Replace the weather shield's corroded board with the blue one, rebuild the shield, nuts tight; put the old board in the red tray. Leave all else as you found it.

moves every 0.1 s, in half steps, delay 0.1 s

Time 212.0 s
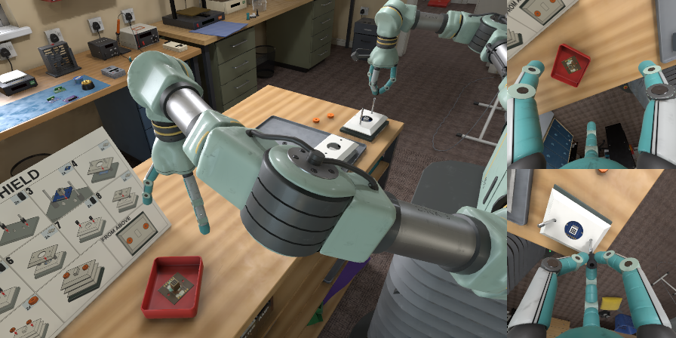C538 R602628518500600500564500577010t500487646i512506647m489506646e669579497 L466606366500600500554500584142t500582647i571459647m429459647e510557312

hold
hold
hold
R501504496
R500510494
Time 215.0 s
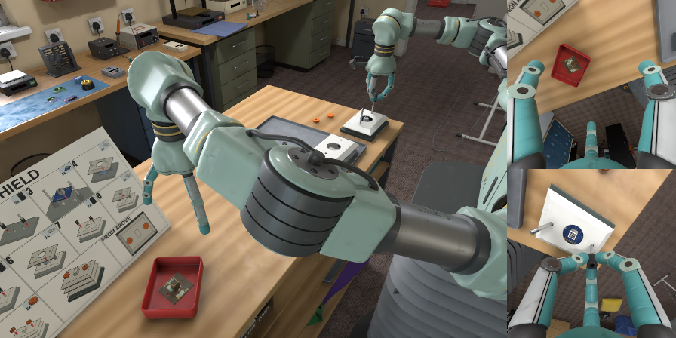C538 R602635518500600500564500577011t500487646i512507647m488507647e669582497 L466606366500600500554500584142t500582647i571459647m429459647e510557312

R501544498
R501542498i491494494m509497495
R501532498
R501522498
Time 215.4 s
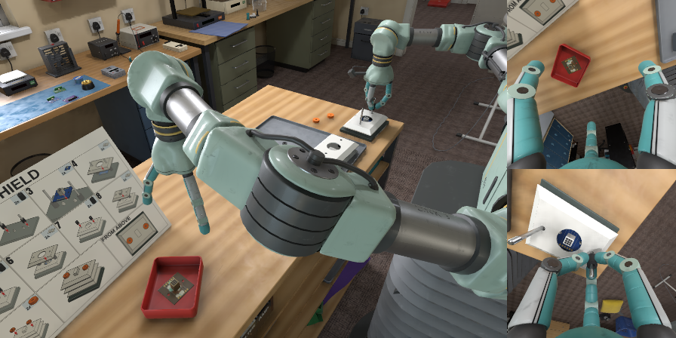C538 R602645518500600500564500577010t500487646i512507646m489507647e669586498 L466606366500600500554500584142t500582647i571459647m429459647e510557312

R501510498
hold
hold
hold
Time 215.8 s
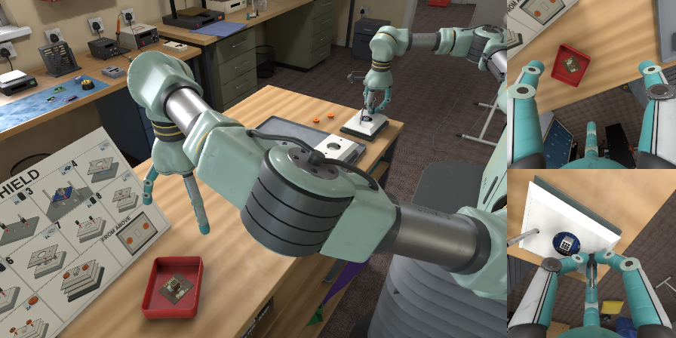C538 R602647518500600500564500577010t500487646i512507646m489507646e669587498 L466606366500600500554500584142t500582647i571459647m429459647e510557312

Rt500503499i495498498m504499498
R501496496500498500500t500500499i499500500m501500500
R501494496500500500500t500498500i501501500m499501500
R501490496t500497500i502501500m498501500
R503470497t500496500i503501499m497502499
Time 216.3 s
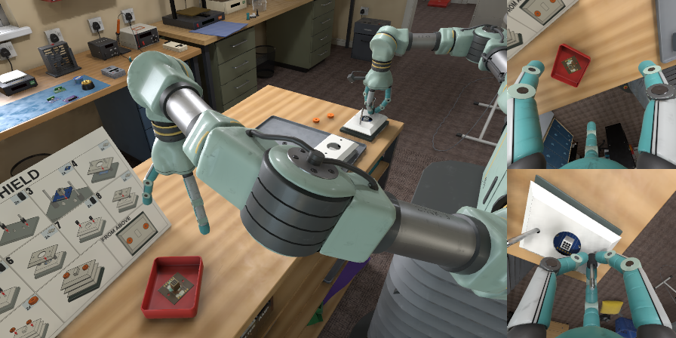C538 R602647518500600500563500577014t500485646i513508647m487507647e670586498 L466606366500600500554500584142t500582647i571459647m429459647e510557312

R503448497t500492500i507504500m493504500
R503426497t500493500m493504500
R497418495
R472422484t500498500
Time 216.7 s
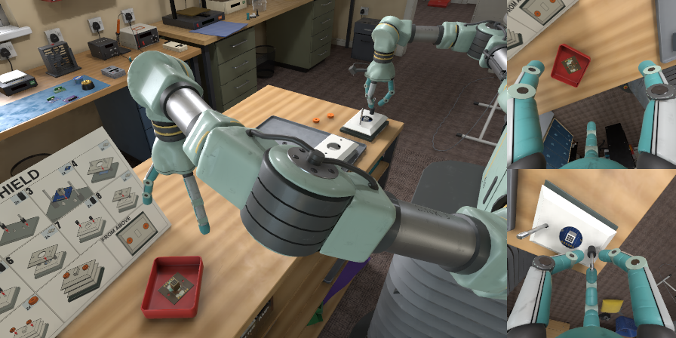C538 R602636518500600500564500577029t500477646i520511647m481511646e670583497 L466606366500600500554500584142t500582647i571459647m429459647e510557312

R441436470
R403462454
R375484440
R359506434
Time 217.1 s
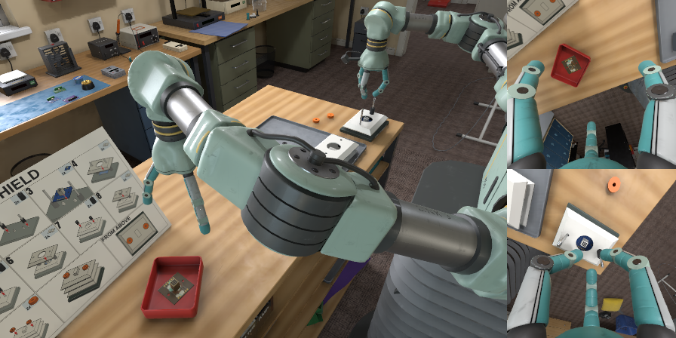C538 R587628511500600500564500577031t500476646i521512647m480512646e656577498 L466606366500600500554500584142t500582647i571459647m429459647e510557312

R354518430
R357528433
R357534433
R360538436500502503500
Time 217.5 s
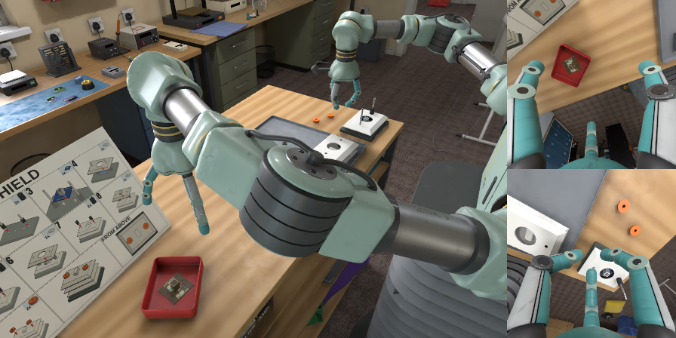C538 R562633499501600500564499577031t500476646i521512647m480512646e632578496 L466606366500600500554500584142t500582647i571459647m429459647e511557312

R359540437
R359542437
R362542440
R381538445
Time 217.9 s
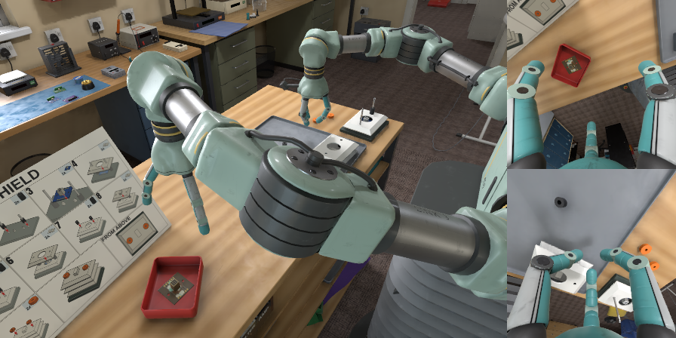C538 R536641488501600500564500576031t500476646i521512647m480512646e607582486 L466606366500600500554500584142t500582647i571459647m429459647e511556312

R404530455
R436518467
R463512479
R484504491
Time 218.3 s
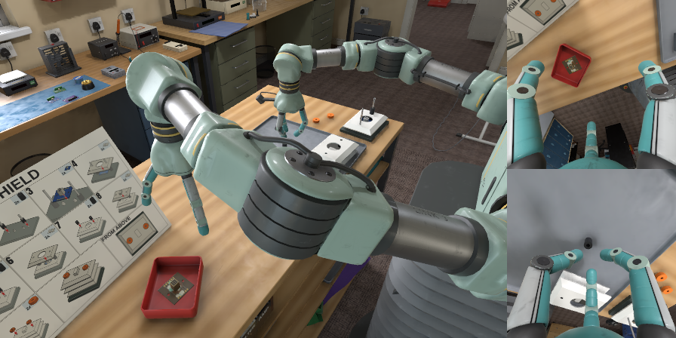C538 R523645482500600500564500577031t500476646i521512647m480512646e594585478 L465606366500600500554500584142t500582647i571459647m429459647e511556312

R497500497
R503498500500500500500
hold
hold
R503514500
